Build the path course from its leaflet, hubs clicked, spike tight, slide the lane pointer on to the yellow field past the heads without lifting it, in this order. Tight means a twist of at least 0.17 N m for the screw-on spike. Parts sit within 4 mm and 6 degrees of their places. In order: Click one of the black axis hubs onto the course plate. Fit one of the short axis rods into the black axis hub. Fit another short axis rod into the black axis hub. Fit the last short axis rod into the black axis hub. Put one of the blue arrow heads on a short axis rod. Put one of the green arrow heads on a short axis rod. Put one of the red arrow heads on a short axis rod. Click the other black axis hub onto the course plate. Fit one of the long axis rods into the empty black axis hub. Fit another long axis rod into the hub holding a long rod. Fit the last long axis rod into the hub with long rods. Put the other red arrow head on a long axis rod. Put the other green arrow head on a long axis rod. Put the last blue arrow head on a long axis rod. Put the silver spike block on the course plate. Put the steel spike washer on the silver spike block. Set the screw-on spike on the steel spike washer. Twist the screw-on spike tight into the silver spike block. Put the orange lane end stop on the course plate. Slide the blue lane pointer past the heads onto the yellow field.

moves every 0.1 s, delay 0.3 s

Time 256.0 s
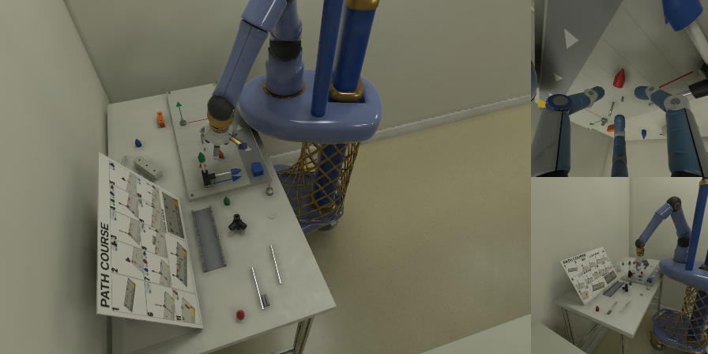C550 R459697450477592533419501442050t500467647i529517647m472517646e511575462

hold
hold
Rt500489500i496498501m504498501
hold
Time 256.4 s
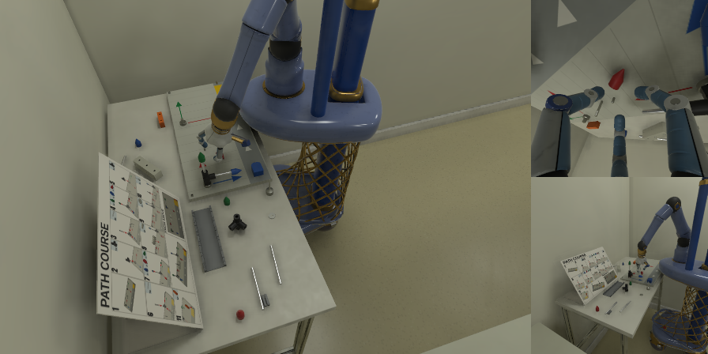C550 R458699450473592530427501431050t500467647i529517647m472517646e511575462

Rt500490500i496498501m504497501
Rt500496500i496498501m504497501
Ri496498501m504497501
Ri496497501m504498501
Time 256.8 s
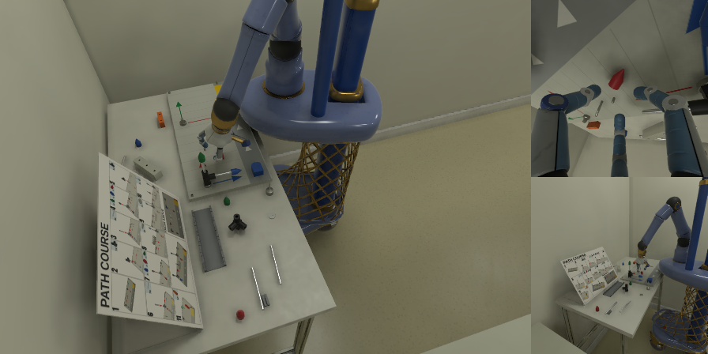C550 R458699450473592530427500432052t500457647i526515648m474515647e511575462

Ri496497501m504498501
Ri495497500m504498501
Ri494497499m505497500
Ri493496499m506497499
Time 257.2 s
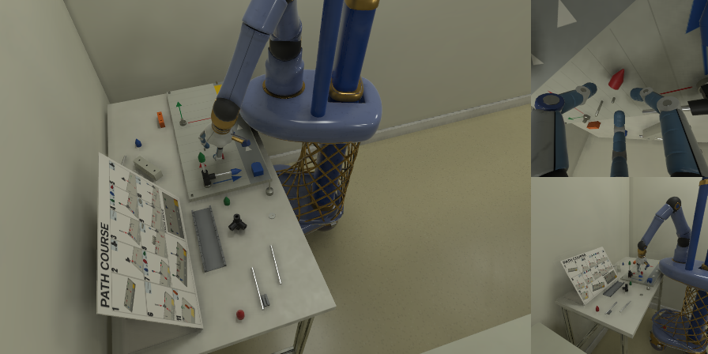C550 R458699450473592530427500432047t500455647i522513649m479512649e511575462

Ri494496499m507496499
Ri494496498m507496498
R500501500i494497498m506496498
R499505500
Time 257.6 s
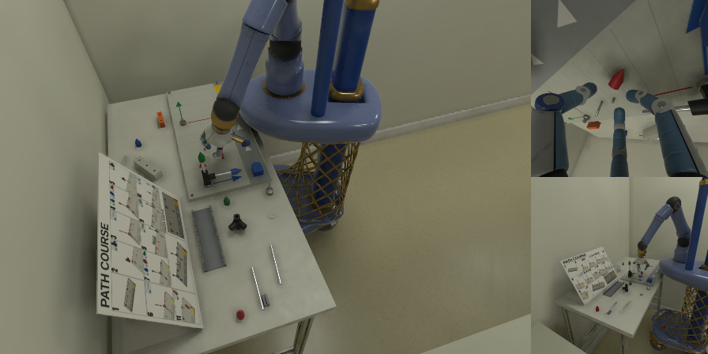C550 R458699450473592530427500432038t500455647i515509649m484509649e511575462

R499510500
R499512500500500501500
R499512499
R500511499
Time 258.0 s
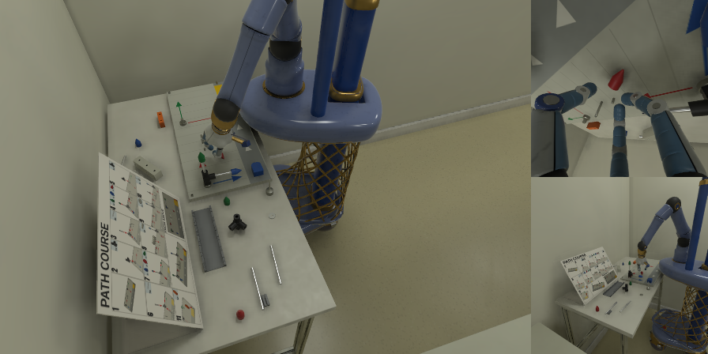C550 R458701450473592530427500432028t500455647i509505647m491505647e510576460

R500510500
R500507500
R500506501
hold
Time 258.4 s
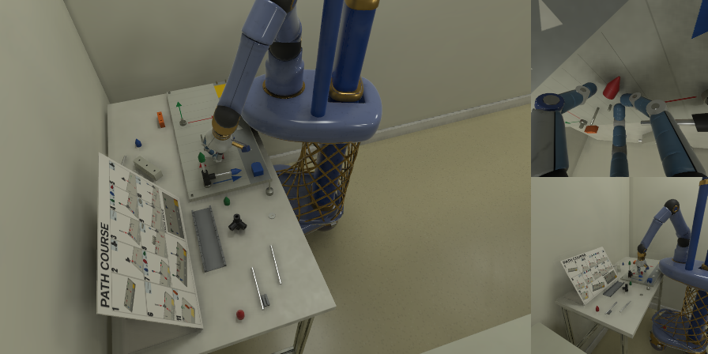C550 R458706450472591530427500432027t500455647i508505646m491505647e510580457

hold
Ri502500501
Ri503500502
Rt500503500i499499501m503499500
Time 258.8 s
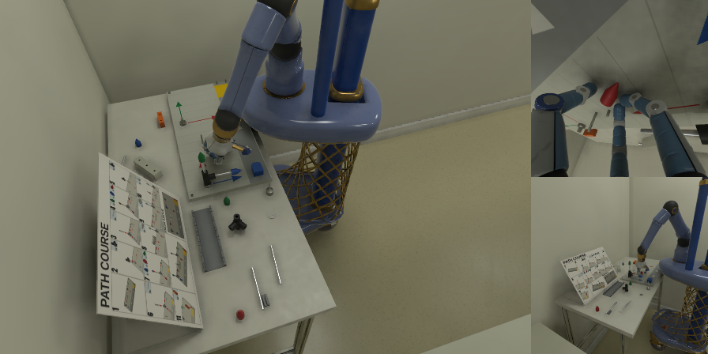C550 R458708450472591530427500432027t500455647i507505646m491505647e509581456

Rt500505500i497498500m505498500
Rt500505500i496497500m505498500
Rt500505500i497498500
Rt500505500m504498499
Rt500505500
Rt500505500
